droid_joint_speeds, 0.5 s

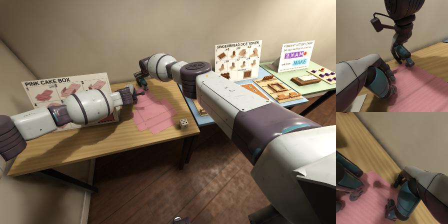R joints 91 9 -97 30 91 -45 1, 972 -82 4, -13 -5 -99, 92 35 -14, 25, tips 24 27 134, 25 91 135, 8 54 93. L joints 87 26 -98 83 16 -50 99, 866 -5 26, 30 -18 -93, -95 -8 -29, 14, tips 21 -41 152, 30 -75 154, 6 -76 155. Torso joints 530. Base. Camera 146 -24 643, 62 -20 -76, -31 -95 0

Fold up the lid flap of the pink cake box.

[0.01, 0.04, -0.02, 0.08, -0.03, 0.00, 0.06, 0.81, 0.000, 0.000, 0.000, 0.001, -0.006, 0.000, 0.000, 0.000, 0.000, 0.00, 0.00, 0.00, 0.00, 0.00, 0.00, 0.00, 0.75, 0.000, 0.000, 0.000, 0.000, 0.000, 0.000, 0.000, 0.000, 0.000, 0.000, 0.000, 0.000, 0.000]
